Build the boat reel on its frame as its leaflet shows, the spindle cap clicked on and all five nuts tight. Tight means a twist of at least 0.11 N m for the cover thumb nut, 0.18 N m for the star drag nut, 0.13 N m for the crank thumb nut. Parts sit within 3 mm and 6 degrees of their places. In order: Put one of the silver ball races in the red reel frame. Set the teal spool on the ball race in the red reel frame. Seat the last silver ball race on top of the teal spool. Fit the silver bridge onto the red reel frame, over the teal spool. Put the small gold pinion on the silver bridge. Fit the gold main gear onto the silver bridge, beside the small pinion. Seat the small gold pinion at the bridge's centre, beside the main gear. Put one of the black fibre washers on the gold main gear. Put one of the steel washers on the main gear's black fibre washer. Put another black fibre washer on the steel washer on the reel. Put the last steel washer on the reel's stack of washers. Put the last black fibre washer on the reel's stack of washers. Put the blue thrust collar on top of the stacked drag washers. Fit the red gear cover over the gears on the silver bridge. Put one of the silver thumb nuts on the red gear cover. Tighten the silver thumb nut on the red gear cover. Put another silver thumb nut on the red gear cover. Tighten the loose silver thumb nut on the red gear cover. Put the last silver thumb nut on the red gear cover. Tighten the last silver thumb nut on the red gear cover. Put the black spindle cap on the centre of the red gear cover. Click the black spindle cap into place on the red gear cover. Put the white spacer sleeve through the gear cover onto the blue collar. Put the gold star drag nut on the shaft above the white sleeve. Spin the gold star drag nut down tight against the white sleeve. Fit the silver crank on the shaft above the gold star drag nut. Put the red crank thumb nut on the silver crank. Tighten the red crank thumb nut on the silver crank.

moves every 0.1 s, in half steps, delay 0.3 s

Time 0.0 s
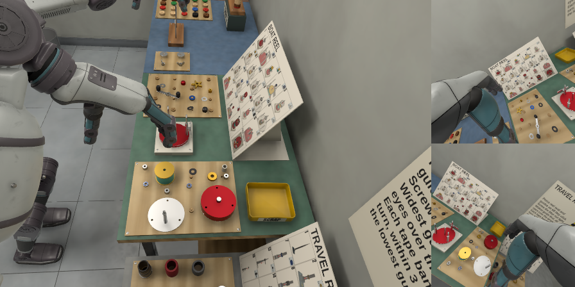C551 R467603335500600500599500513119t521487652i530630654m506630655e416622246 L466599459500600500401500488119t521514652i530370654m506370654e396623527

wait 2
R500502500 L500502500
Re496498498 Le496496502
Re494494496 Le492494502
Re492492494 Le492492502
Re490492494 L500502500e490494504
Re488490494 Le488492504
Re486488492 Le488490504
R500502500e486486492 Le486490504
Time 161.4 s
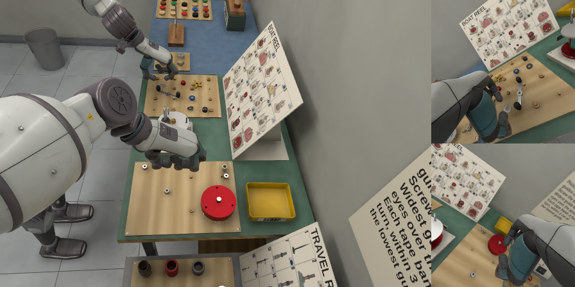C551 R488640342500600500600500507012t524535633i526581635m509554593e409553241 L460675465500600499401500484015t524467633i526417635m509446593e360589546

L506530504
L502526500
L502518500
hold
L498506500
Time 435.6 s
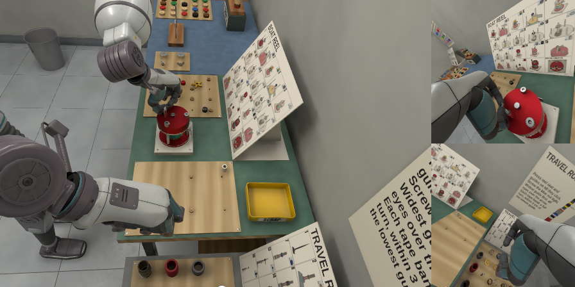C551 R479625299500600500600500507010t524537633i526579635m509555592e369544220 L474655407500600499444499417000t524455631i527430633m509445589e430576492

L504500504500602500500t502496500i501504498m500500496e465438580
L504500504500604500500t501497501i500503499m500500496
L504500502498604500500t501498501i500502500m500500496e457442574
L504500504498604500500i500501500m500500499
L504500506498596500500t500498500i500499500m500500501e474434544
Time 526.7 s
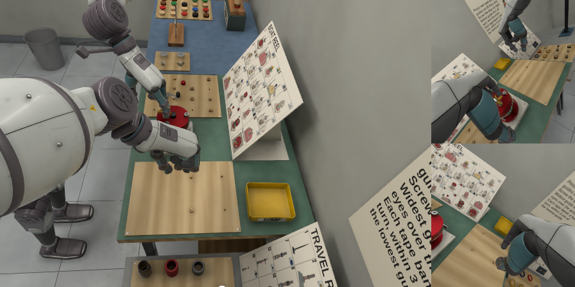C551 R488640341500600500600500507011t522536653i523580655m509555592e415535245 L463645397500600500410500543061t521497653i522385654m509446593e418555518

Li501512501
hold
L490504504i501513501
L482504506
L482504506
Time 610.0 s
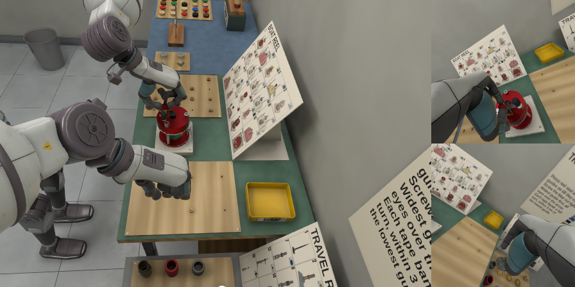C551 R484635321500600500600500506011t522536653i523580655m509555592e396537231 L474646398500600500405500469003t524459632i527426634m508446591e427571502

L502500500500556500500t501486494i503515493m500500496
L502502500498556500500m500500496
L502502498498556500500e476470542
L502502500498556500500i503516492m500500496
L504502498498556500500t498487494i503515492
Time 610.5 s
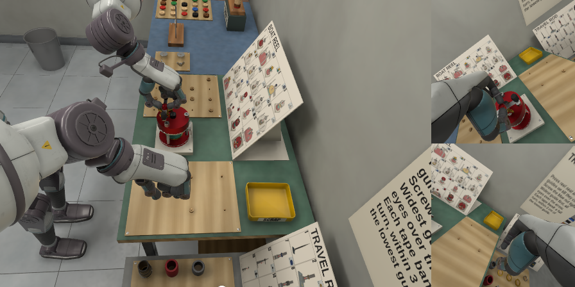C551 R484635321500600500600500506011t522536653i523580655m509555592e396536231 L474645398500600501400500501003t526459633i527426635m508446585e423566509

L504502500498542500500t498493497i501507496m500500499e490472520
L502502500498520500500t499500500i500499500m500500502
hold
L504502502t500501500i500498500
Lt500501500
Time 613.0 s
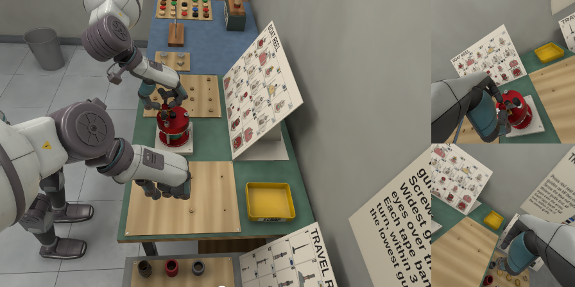C551 R484635321500600500600500506011t522536653i523580655m509555592e396536231 L474646398500600500405500470010t525463633i526421635m508445592e426572502

Lt501493496i501508495m500500497
Lt502488494i502513492m500501496
Lt502487494i503514493
L500500498500514500500t502486494i503514493m500500496e498486510
L502500498500536500500m500500496
L502500498500552500500i502515493m500500496
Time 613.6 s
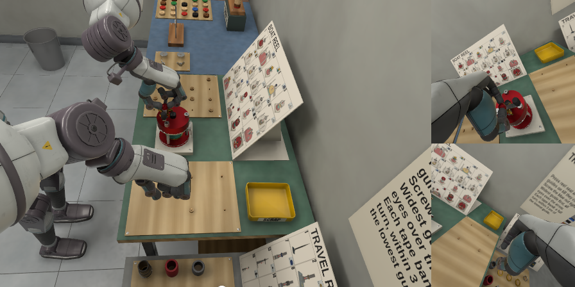C551 R484635321500600500600500506011t522536653i523580655m509555592e396536231 L474646398500600500405500469003t524459632i527426634m508446589e426572502

L502500498498556500500m500500496e476470546
L502500498498556500500
L502500498498556500500m500500496
L502500498498556500500e480468536
L502500498498556500500i502514492m500499497
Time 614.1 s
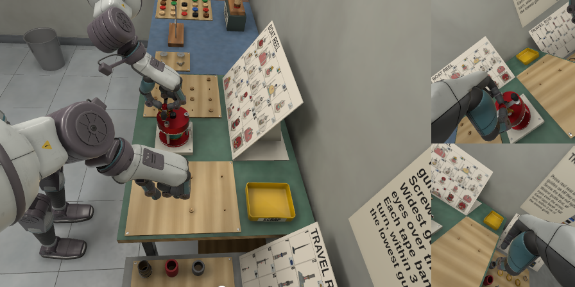C551 R484635321500600500600500506011t522536653i523580655m509555592e396536231 L474645398500600501400500506003t527459633i527426636m509446583e423566509

L504500500498542500500t499494497i501507496m500499500
Lt499500500i501500500m500500502
Lt499501500i500499500
hold
Lt500501500i500498500
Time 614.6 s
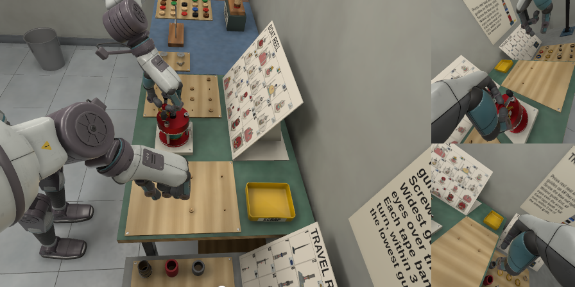C551 R484635321500600500600500506011t522536653i523580655m509555592e396536231 L474645397501600500413500549003t528459633i527427635m509445580e419558516

Lt500502500i500498500
Lt500505500i500495500
Lt499505500
Lt499503500m500500501
Lt498499500i499499500m500500506
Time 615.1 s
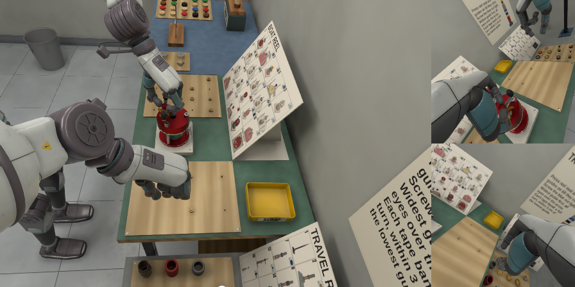C551 R484635321500600500600500506011t522536653i523580655m509555592e396536231 L475645397501600500413500548006t528462633i527424636m509446582e419558517

Lt498498500m500500507
Lm500500507
Lm500500505
Lm500500504
hold
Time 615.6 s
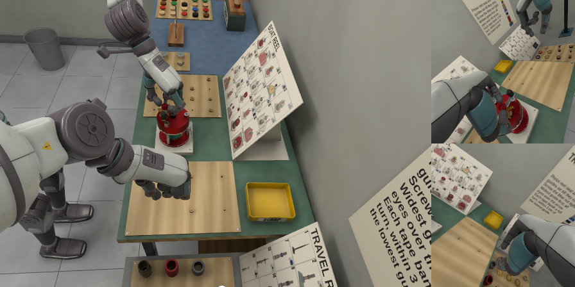C551 R484635321500600500600500506011t522536653i523580655m509555592e396536231 L475645397500600500412500548010t525464633i526420636m508446588e419558517

L498500500500482500500
L498502500500452502500t499500501e510526480
L496502500500432502500
L498500500502426500500t499500500e526538454
L496502500502426498500
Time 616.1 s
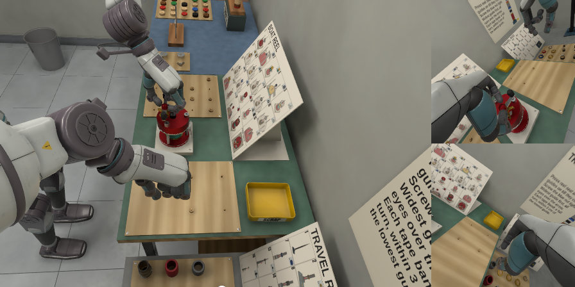C551 R484635321500600500600500506011t522536653i523580655m509555592e396536231 L475646398500600500408500540010t525463633i526420636m509446593e419559517

L498500500502426498500e533538438
L498500500504444500500
L500498498504472500500
hold
Li500501500
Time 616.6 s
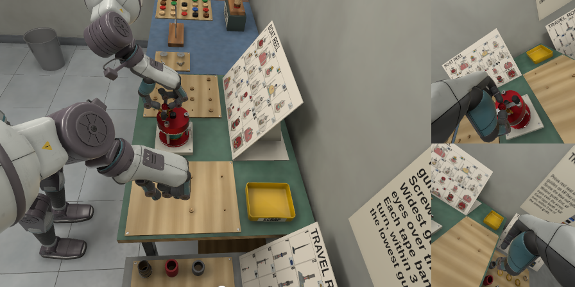C551 R484635321500600500600500506011t522536653i523580655m509555592e396536231 L474646398500600498403499476010t524463633i526420636m509446593e424570506

Lt500497500i500504500
Lt500496500i501505500
Lt500496500i501505500
Lt500497500i501505500
Lt500502500i500501499
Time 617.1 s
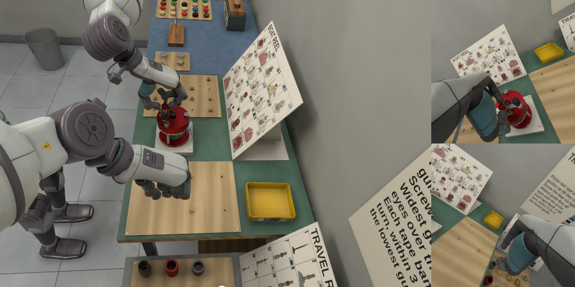C551 R484635321500600500600500506011t522536653i523580655m509555592e396536231 L474646398500600500405500469008t524462633i526422636m509446593e426571502

Lt501496497i501506496m500500498
Lt502489494i502512493m500501496
Lt502486493i503515492
L500500500500514500500m500500496
L500500500500536500500t502486494i503515493m500500496
L502500500500552498500t501486494m500500496e480470542
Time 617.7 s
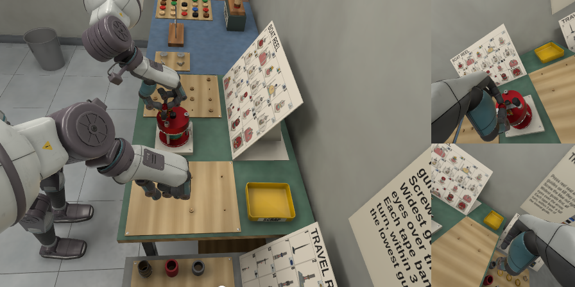C551 R484635321500600500600500506011t522536653i523580655m509555592e396536231 L474646398500600500405500469002t524459632i527426635m509446590e426571502

L502500498498556498500m500500496
L502500498498558500500m500500496
L502500498498558500500e478470540
L502500500498556500500m500500496
L502500500498556500500
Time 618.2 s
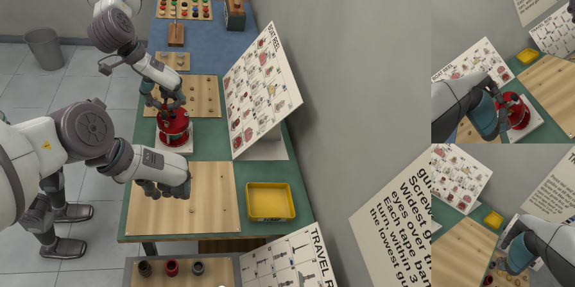C551 R484635321500600500600500506011t522536653i523580655m509555592e396536231 L474646398500600501400500506002t527459632i527426636m509446584e423566509

L504500500498542500500
Lm500498499
hold
hold
Lt498490496i501511494
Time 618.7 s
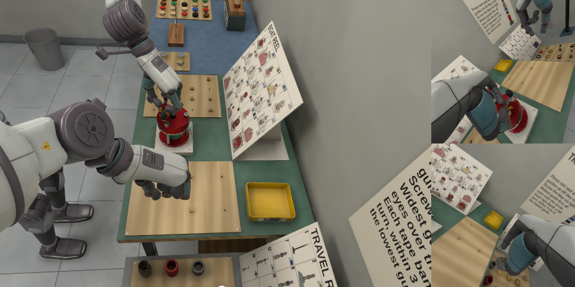C551 R484635321500600500600500506011t522536653i523580655m509555592e396537231 L474646397501600501413500549002t528459632i528427636m509446580e419559516

Lt499497499i500503499m500501500
Lt500501500i500499500
hold
Lt500501500i500499500
Lt500501500i500499500
Lt500504500i500496500
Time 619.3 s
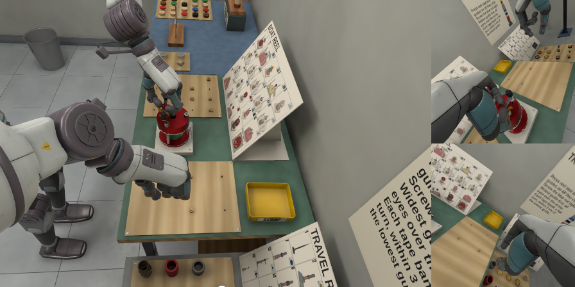C551 R484635321500600500600500506011t522536653i523580655m509555592e396536231 L474646397500600500413500549003t528459633i527426636m509445579e419559517

Lt500505500i500495500
hold
Lt498501500m500501505
L500496500t497499500i499499499m500501508
L500486500i499500499m500501509e502484500
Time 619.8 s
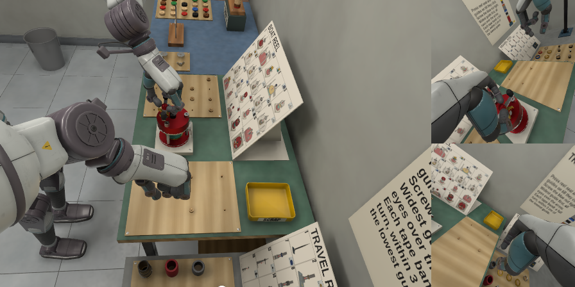C551 R484635321500600500600500506011t522536653i523580655m509555592e396537231 L475646397500600500413500549009t528463633i527422636m509445579e419559517

L500472504m500500508
L502456520500494502500m500499506
L504448544500486502500t499502501i499497500
L507446572500478500500t499506501i499494500e462466546
L509454592500472500500t499510502i499491500m500500501e450470554
